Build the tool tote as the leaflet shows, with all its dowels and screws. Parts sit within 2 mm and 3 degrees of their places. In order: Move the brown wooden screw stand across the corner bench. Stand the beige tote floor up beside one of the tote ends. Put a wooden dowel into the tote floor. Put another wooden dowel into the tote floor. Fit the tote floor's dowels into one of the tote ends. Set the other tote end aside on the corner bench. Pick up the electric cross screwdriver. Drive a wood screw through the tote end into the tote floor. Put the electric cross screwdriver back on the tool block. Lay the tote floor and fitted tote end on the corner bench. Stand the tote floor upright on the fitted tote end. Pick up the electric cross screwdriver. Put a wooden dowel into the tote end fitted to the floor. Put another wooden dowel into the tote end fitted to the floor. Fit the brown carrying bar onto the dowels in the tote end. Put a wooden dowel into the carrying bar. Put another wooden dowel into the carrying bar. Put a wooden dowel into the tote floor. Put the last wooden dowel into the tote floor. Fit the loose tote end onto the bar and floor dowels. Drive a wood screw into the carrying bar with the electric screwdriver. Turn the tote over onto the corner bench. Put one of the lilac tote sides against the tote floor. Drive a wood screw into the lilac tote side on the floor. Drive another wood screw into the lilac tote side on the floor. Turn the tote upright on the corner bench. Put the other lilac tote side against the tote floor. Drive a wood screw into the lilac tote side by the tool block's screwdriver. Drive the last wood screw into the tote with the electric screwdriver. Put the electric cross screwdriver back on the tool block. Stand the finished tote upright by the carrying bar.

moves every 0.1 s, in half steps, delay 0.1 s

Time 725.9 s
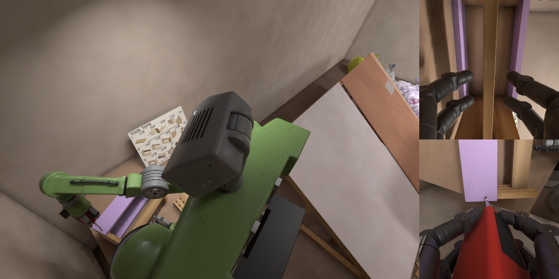C547 R378704326501600495592497461017t523485644i518518646m482515645r482483645e452655342 L432764344408500539500400500040t519528647i518472646m482472647r482528647e470709271

R502492500
R502492498
hold
hold
hold
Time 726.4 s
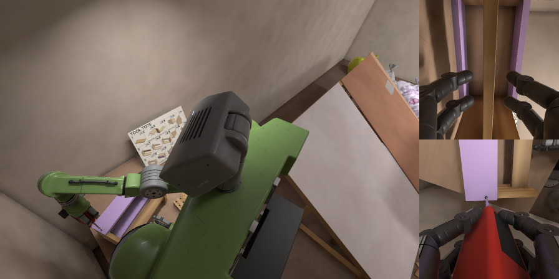C547 R378703326502600495592497461017t523485644i518518646m482515645r482483645e452654342 L432764344408500539500400500040t519528647i518472646m482472647r482528647e470709271

R504494502 L493500505
L483500510
L468500516
L457500523
L453500523
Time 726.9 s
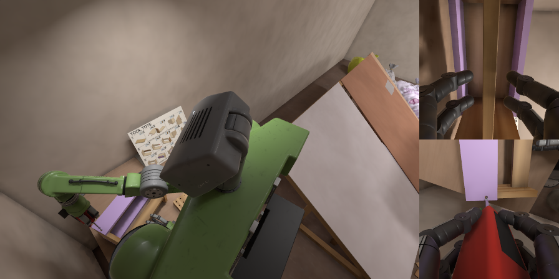C547 R378703326501600495592497461017t523485644i518518646m482515645r482483645e452654342 L426764347408500539500400500040t519528647i518472646m482472647r482528647e471709271

L457498521500502500500
L470498515
L483498510
L493500505
hold
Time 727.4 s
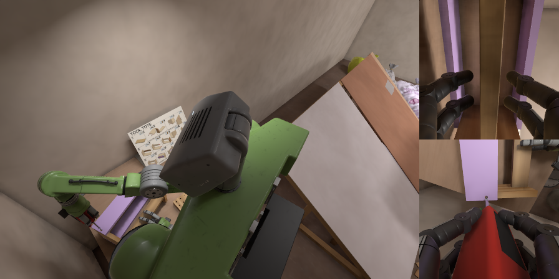C547 R378703326501600495592497461017t523485644i518518646m482515645r482483645e452654342 L418764351408500540500400500040t519528647i518472646m482472647r482528647e471709273

hold
hold
Lt500495500i500505500m500505500r500495500
hold
Lt500495500m500505500r500495500
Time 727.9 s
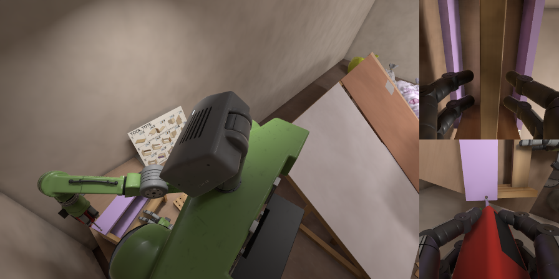C547 R378703326501600495592497461017t523485644i518518646m482515645r482483645e452654342 L417764351408500540500400500039t519527647i518473646m482473647r482527647e471709274

Lt500495500i500505500m500505500r500495500
Lt500495500i500505500m500505500r500495500
Lt500495500m500505500r500495500
Lt500495500i500505500m500505500r500495500
Lt500495500i500505500m500505500r500495500
